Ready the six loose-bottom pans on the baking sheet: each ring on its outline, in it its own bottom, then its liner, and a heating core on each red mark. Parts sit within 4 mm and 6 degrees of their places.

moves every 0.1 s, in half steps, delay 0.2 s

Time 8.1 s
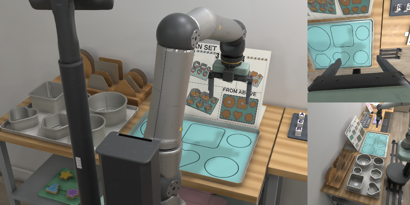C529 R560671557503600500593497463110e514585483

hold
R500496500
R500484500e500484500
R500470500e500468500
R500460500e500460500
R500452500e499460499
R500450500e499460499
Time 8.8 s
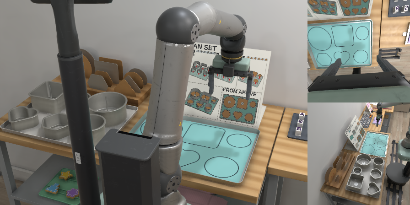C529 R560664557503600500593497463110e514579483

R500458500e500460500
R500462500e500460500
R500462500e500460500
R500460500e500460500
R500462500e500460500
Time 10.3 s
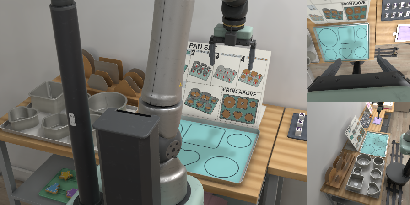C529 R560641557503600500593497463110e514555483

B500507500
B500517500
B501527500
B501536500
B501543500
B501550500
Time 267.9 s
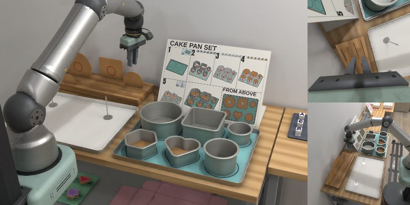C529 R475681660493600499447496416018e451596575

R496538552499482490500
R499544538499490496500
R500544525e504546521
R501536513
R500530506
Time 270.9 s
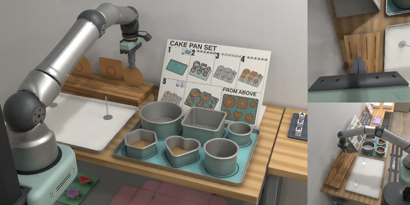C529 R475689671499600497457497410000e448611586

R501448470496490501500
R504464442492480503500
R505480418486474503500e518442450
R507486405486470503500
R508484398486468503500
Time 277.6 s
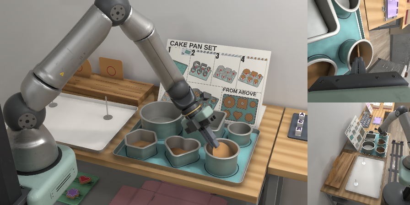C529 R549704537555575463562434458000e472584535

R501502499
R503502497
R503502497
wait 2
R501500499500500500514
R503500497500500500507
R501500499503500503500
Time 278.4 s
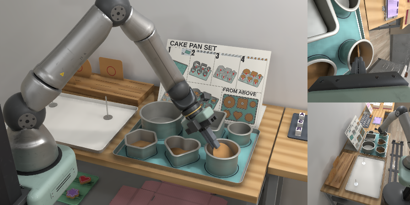C529 R549704536555575463562434458012e472584535

R500500500506500508500
R500500500509500514500
R499500501513500518504
R499500501514500520500
R500500500514500520500
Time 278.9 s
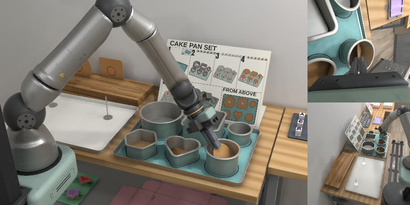C529 R549704536549581467566441454005e473583529

R499498501511500517500
R497494503509500511500
R494488506
R492480506501500501504
R490472504503500503500e490486479
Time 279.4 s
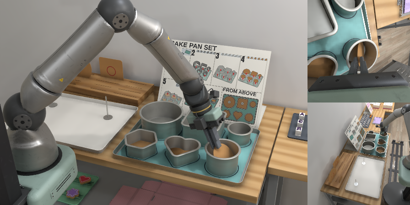C529 R548703537536590476574456449007e475582520

R492468503504500507505
R494460503506500508500
R493456507507500510500
R496464504506500508500
R499478501503500506500
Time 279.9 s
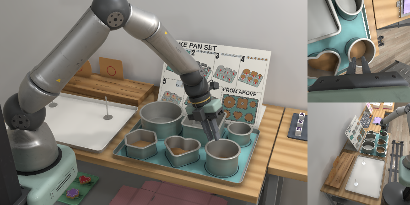C529 R546694538532593479576462447016e471578513

R499492501
R500498500501500501505
hold
hold
hold
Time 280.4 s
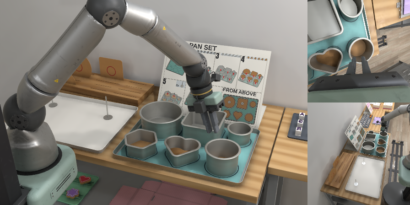C529 R546690539528594481577466446016e471577511

hold
R500500500500500500497
hold
hold
R490498510500502500500
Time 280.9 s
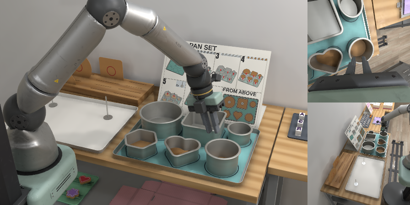C529 R546690539528594482578467446018e471577511

R479496521499506501500
R462492536499512504500
R448490544500516506500
R437488558500520508500
R431486570499522510500
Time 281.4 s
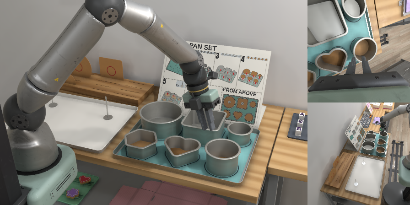C529 R540689545525595479574468441018e468575516

R428482575500522508500e485494533
R427480574500524508500
R428484570499524510500
R428486570499522510500
R427486568500522508500
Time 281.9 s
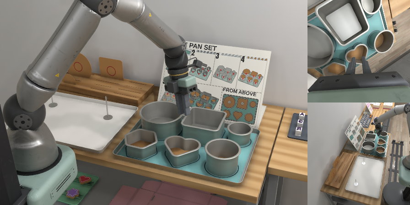C529 R520684564512596475562473427018e463573526

R427486568500524508500e493502527
R430492568500524508500
R431496567501522510500
R428496570503522508500
R427496571503522508500
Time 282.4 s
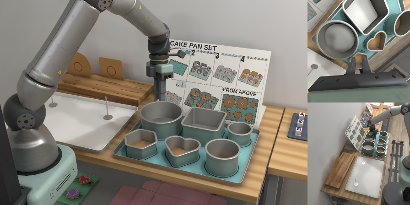C529 R500681582499596473546477414018e460573534

R427498574503522508500
R428500575504522507500e497512531
R428500575504522507500
R428500575504520507500
R424498577504520507500
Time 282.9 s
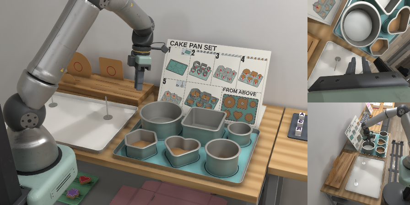C529 R479680603486597478528482406018e458576544

R424496577506522508500
R427498574506522508500
R431498572504522507500e495518534
R431500572504522507500
R431504572506522508500
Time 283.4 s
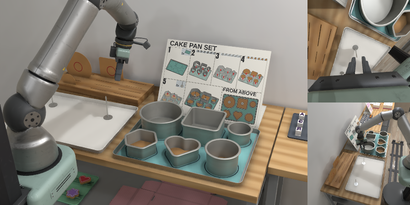C529 R457680626475596486507488401018e455580554

R430502571506522508500
R430500568504522507500
R428504570504520507500
R428512572506520506500
R430516574506520506500e482526541
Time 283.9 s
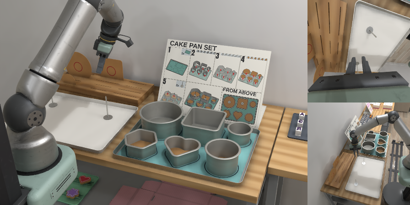C529 R437680645466594496487491401018e450585565

R431518572506520506500
R434520575507520504500
R434522575507520504500
R437522575507520504500
R438524574507518504500
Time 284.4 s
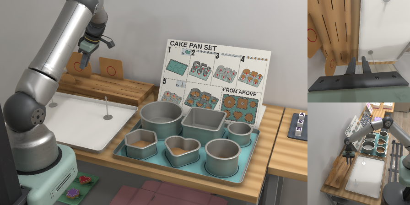C529 R418686666462592508469495405018e442593578

R445534564506514503500
R458542554504510501500
R472544540
R483542526e493542524
R492536514
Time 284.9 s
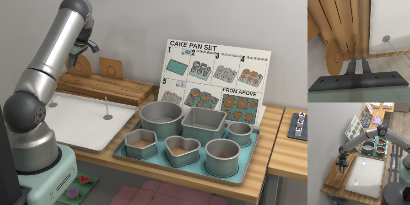C529 R404695682461591515458497409018e433606589

R497530508
R499526504
R499524501
R500522500
R500518500
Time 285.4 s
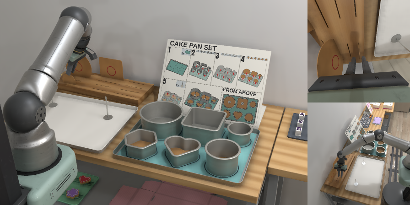C529 R403704685461591516458498409018e433612592

hold
R500502500
hold
hold
R499502499500502500494
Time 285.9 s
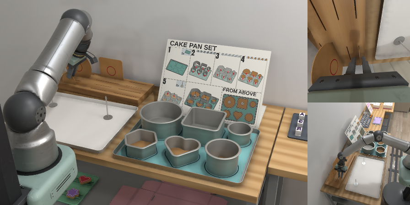C529 R403706685461591516458498409018e433613593

R496502496500502500482
hold
hold
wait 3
R500490500
R500480500
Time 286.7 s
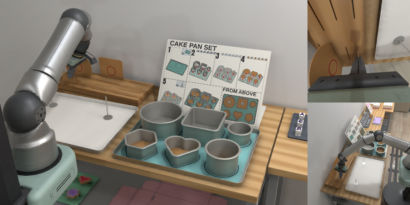C529 R402707684461591516457498410000e433613593

R500474500
R500474500
R500472500
R500468500
R499458499
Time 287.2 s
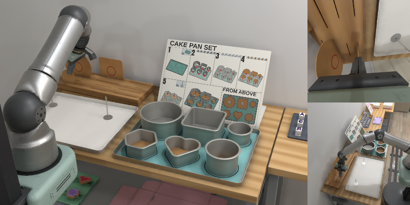C529 R402700684461591516457498410000e433609591

R500448497500498500500
R508442491
R520444480497496500500
R539460460494490500500e530472473
R558476445493484499500
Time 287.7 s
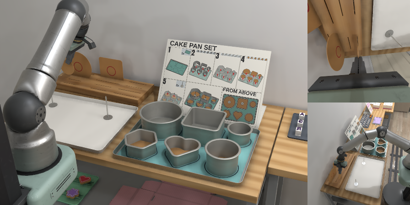C529 R404686682461591515459497409000e433601587

R565484435493482499500
R565484432493482499500
R568486429492480497500
R569490428490478496500
R570490429490476496500e532482467
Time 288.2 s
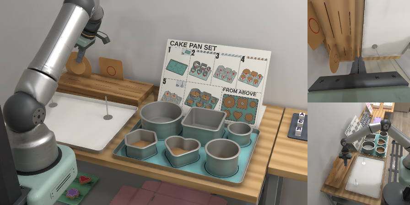C529 R422680664462592503475492404000e443593577

R572490430490474493500
R576492432490474493500
R577496433490472493500
R583496436489470492500
R583494439489470489500e520498480
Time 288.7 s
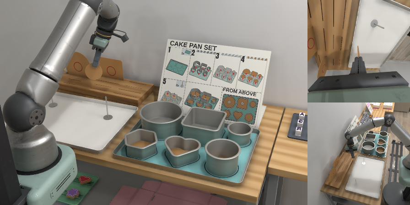C529 R442678645469594486498485401000e450588568

R582496440489470489500
R585498440490468490500
R586496439490468490500
R586492436489470489500
R585492435490470490500
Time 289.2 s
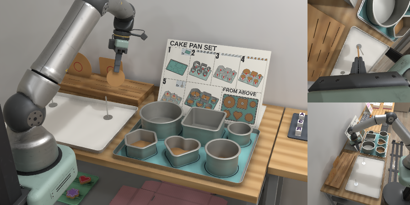C529 R466677628484594470525474407000e455587563

R576494440490470490500e514490474
R546496464493482493500
R513498490
hold
hold
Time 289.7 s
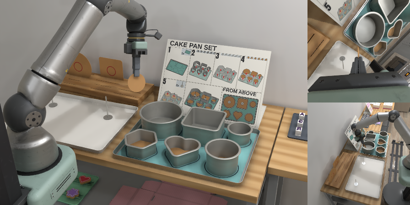C529 R481675616497592462541466415000e457585558

R535500476496488496500
R572500450493474490500
R587500443493470490500
R587504449493472490500
R587508451494474489500
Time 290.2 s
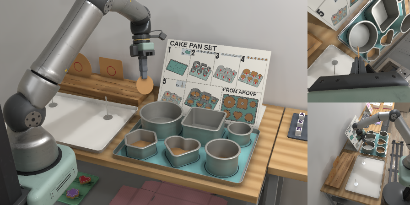C529 R494675608509591458551460424000e459583555

R586508453497474489500e518496473
R587508454497474489500
R590510457497474489500
R590512463500474489500
R593514466500476489500
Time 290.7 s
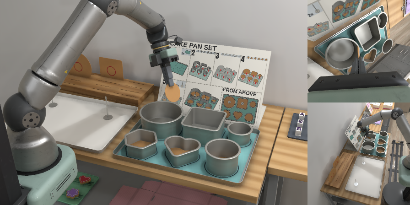C529 R519678595528587459564452441000e463583549

R593512463500476489500e524510476
R593510460500476489500
R593508457500476489500
R592510461500476489500
R586512467499478490500
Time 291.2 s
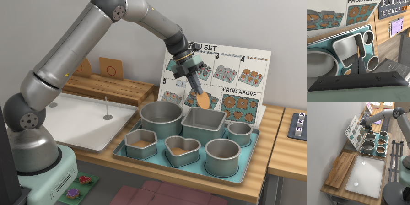C529 R545681584545583468571445457000e469585542

R576512471500480492500e528516480
R561514478500484492500
R548516483500488494500
R538520490501492496500
R532524490501494496500
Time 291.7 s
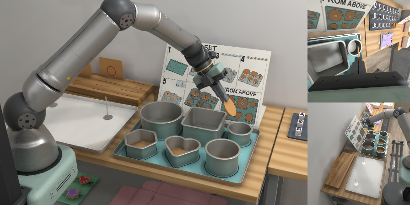C529 R564685577556579476573439470000e476589538

R525530491
R520534494
R514528494
R508518494
R504508496
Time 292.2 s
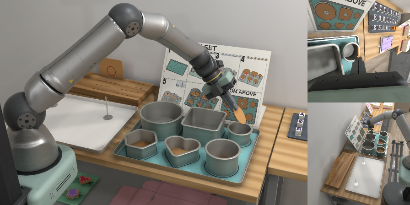C529 R571693575558578478573438471000e480595539

R501504499
hold
hold
R500506500
R500514500
R500520500499500501500
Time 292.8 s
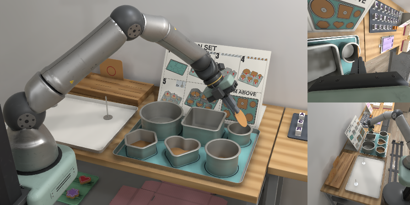C529 R571695574558578478573438471000e481596539

R501522499
R501522499e510516499
R503524500
R500526500
R499524501
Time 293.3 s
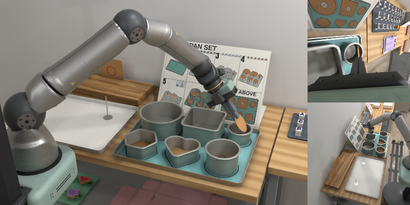C529 R572701574557579477573438472000e483600539

R499526501
R500526500
R500522500
R500516500
R500510500
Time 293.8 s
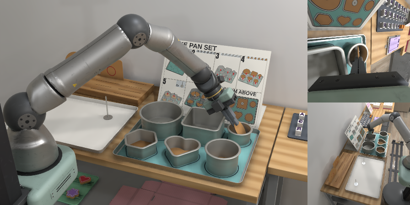C529 R571707574557579477573438472000e484604541

R500504500
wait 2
R499500499
R499498496
R499500493
R499502493
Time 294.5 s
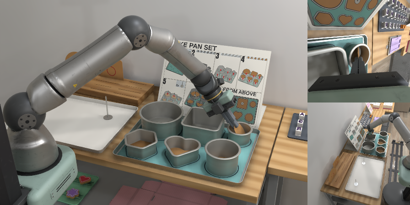C529 R571708574558579477573438472000e485604542

R499500493
R497500494
hold
hold
hold
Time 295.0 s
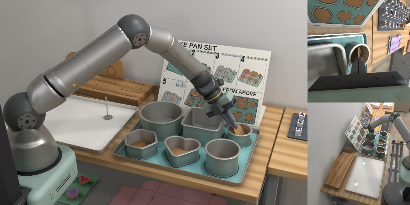C529 R571709572558579477573438472000e484603541

R503500500
R507502499
hold
R500502500
hold
hold
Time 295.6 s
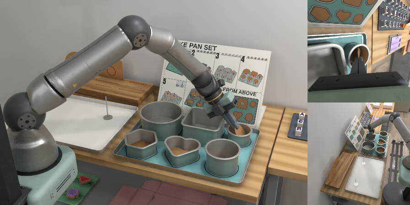C529 R572709572557579477573438472000e485604541

hold
R501500499501500501514
R503498500501500501507
R503498500501500504500
R500500503503500508500
